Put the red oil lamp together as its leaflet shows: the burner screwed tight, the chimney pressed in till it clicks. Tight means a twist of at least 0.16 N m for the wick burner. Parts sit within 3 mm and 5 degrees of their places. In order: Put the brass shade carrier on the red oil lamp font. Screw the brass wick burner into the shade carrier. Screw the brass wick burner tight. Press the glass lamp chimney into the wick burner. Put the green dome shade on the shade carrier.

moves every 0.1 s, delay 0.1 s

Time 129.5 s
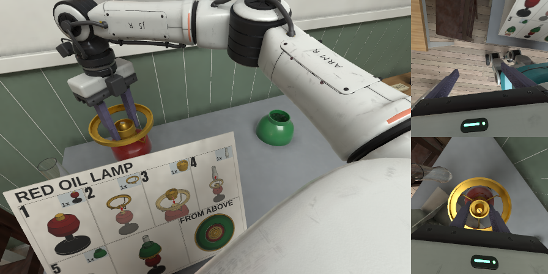C545 R442588343499600500556500583053e517521330 L415555209500600500580500560128e401505137 E463545

R500500500500534500500
R500500500500541500500
R500501500500544500500
R500501500500545500500
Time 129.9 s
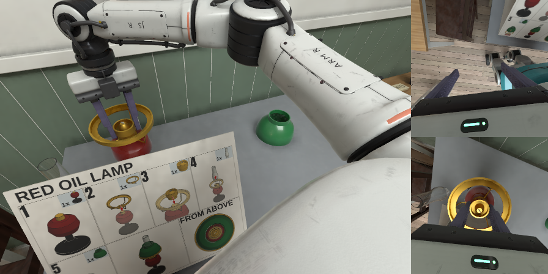C545 R442588343500600501592500538053e516521329 L415555209500600500580500560128e401505137 E463545

R500501500500546500500
R500500500500546500500
R500501500500546501500
R499501500500546501500
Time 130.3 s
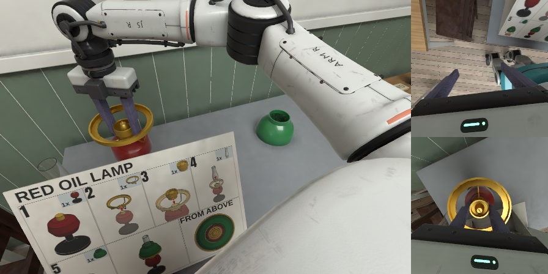C545 R442588343500600501595500470053e516520329 L415555209500600500580500560128e401505137 E463545

R499501500500545501500
R499500500500545501500
R499500500500546501500
R499500500500546501500
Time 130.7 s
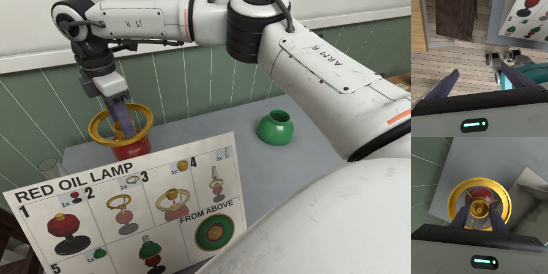C545 R442588343500600500554500416053e516519329 L415555209500600500580500560128e401505137 E463545

R499501500500545501500
R499501501500545501500
R499500501501546501500
R499501501501546501500
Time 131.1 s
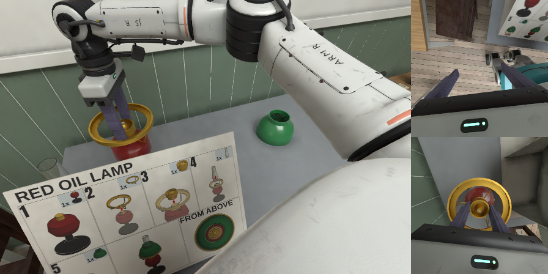C545 R442588343500600500487500401053e515518328 L415555209500600500580500560128e401505137 E463545

R499501501501545501500
R499501501501545501500
R500501501500546500500
R500501501500546500500
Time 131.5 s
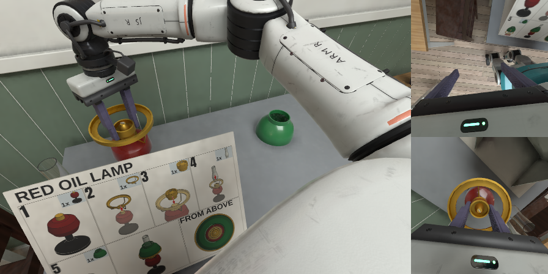C545 R442588343500600500427500432053e516517328 L415555209500600500580500560128e401505137 E463545

R500501501500545500500
R500501501500545500500
R500501501500546500500
R500501501500546500500
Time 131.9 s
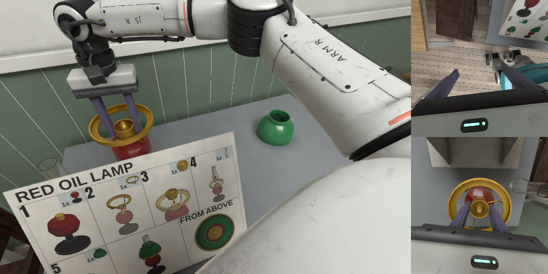C545 R442588343500600500400500494053e516516328 L415555209500600500580500560128e401505137 E463545

R500501501500546500500
R500501501500546500500
R500501501500545500500
R500501501500545500500
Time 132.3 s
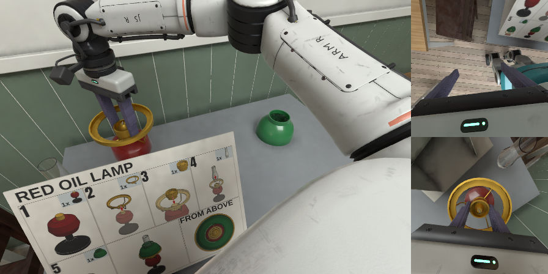C545 R442588343500600500420500560053e515515328 L415555209500600500580500560128e401505137 E463545

R501501501500546500500
R501501501500544500500
R501501501500540500500
R500501501500530500500
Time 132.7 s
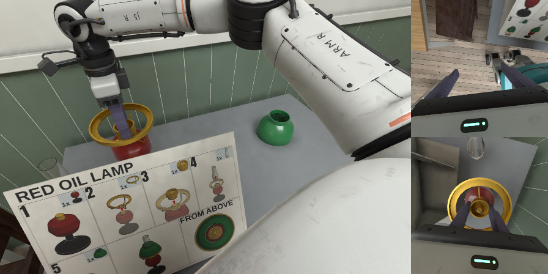C545 R442588343500600500473500596053e515513327 L415555209500600500580500560128e401505137 E463545

R500501501500514500500
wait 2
R501501501500500500514
R501501501500500500510
hold
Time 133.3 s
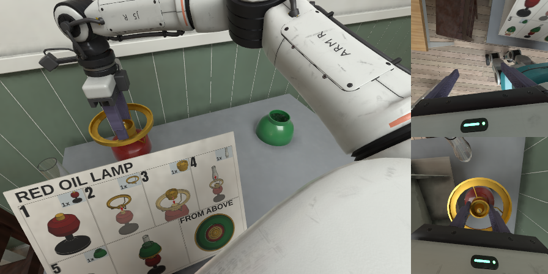C545 R442588343500600500485500599053e515513327 L415555209500600500580500560128e401505137 E463545

hold
R499501500500498500500
R499500499500491500500
R500500499500481500500
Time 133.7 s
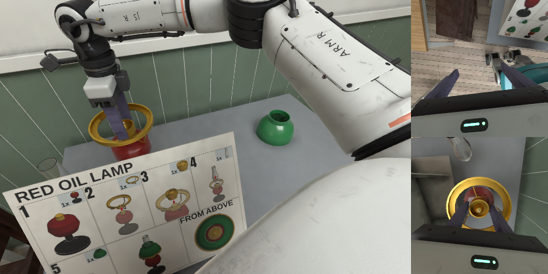C545 R442589343500600500479500598063e515513327 L415555209500600500580500560128e401505137 E463545

R500500500500465500500
R500500500500452500500
R500499500500447500500
R499500500500445500500
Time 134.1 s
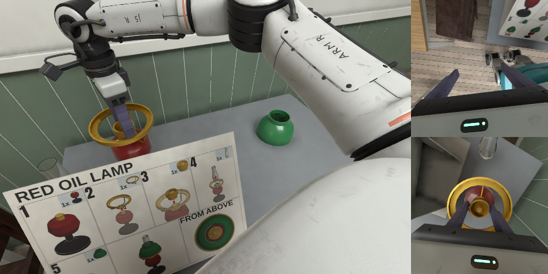C545 R443588343500600500424500565063e516515328 L415555209500600500580500560128e401505137 E463545

R500500500500445500500
R500500500500445500500
R500500500500445500500
R500500500500446500500
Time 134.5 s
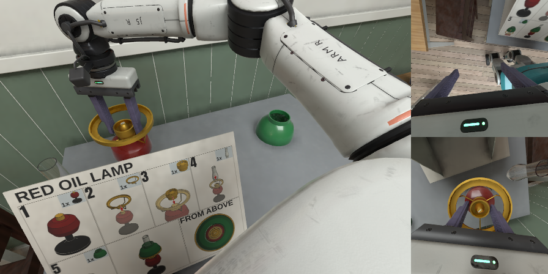C545 R442589343500600500401500487063e516518328 L415555209500600500580500560128e401505137 E463545

R500499500500446500500
R500500500500445500500e501500500
R499500500500445500500
R499500500500445500500
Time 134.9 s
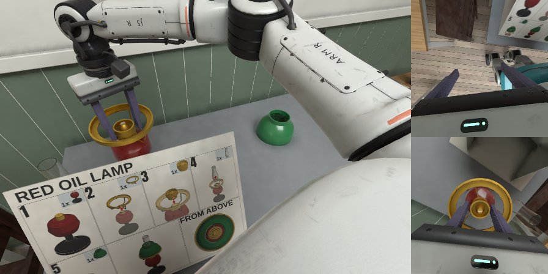C545 R442588343500600500443500418063e516518329 L415555209500600500580500560128e401505137 E463545

R500500500500446500500
R500500500500446500500
R500500500500445500500
R500500500500447500500
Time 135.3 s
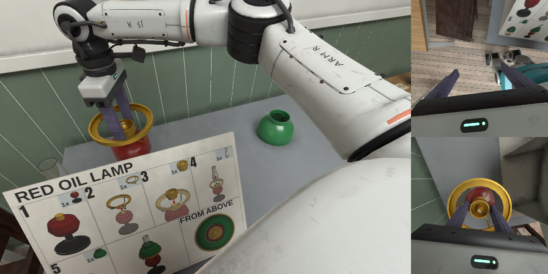C545 R442588343500600500522500403063e516520329 L415555209500600500580500560128e401505137 E463545

R500500500500460500500
R500500500500474500500
R500500500500487500500
R500500500500496500500
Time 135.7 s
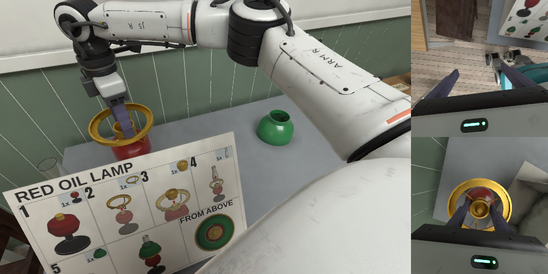C545 R442588343500600500562501421063e517521329 L415555209500600500580500560128e401505137 E463545

hold
R500500500500500500460
R500500500500500500460
R500500500500501500460
hold
